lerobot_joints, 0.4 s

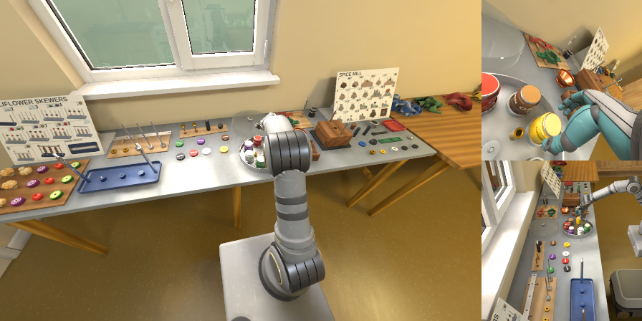R joints -5 31 -19 92 -32 41 77, 553 -163 76, 0 0 -100, 42 -91 0, 54, tips 12 6 105, 19 73 105, 3 72 105. Torso joints 446. Base. Camera 16 143 636, 64 -13 -75, -20 -98 0
{"j1.pos": -5.1, "j2.pos": 31.1, "j3.pos": -18.8, "j4.pos": 91.7, "j5.pos": -31.7, "j6.pos": 40.8, "j7.pos": 76.9, "grip.pos": 67, "thumb_x.pos": 12.5, "thumb_y.pos": 5.8, "thumb_z.pos": 104.7, "index_x.pos": 18.6, "index_y.pos": 72.7, "index_z.pos": 105.4, "middle_x.pos": 3.2, "middle_y.pos": 72.3, "middle_z.pos": 105.2, "t1.pos": 446.5, "forward.pos": 0.0, "left.pos": 0.0, "turn_left.pos": 0.0}

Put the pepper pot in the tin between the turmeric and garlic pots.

{"j1.pos": -4.6, "j2.pos": 27.9, "j3.pos": -18.1, "j4.pos": 89.3, "j5.pos": -30.2, "j6.pos": 45.5, "j7.pos": 73.0, "grip.pos": 69, "thumb_x.pos": 12.6, "thumb_y.pos": 5.3, "thumb_z.pos": 104.6, "index_x.pos": 17.6, "index_y.pos": 72.9, "index_z.pos": 105.4, "middle_x.pos": 3.3, "middle_y.pos": 73.2, "middle_z.pos": 105.2, "t1.pos": 446.5, "forward.pos": 0.0, "left.pos": 0.0, "turn_left.pos": 0.0}
